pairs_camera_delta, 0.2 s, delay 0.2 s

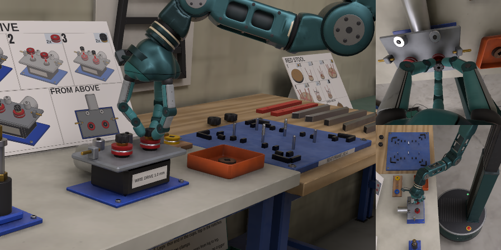R -68 8 1126, -5 98 21, 97 0 25, 17, tips 0 -15 151, 15 9 152, -15 9 152. Camera 356, 6 -98 -21

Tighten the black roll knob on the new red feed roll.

position x=+2 y=-1 z=+0 rotation rx=+1.2 ry=-12.6 rz=-2.6 grip=+6 thumb thumb_x=+0 thumb_y=-4 thumb_z=+0 index index_x=+3 index_y=+2 index_z=+0 middle middle_x=-3 middle_y=+2 middle_z=+0
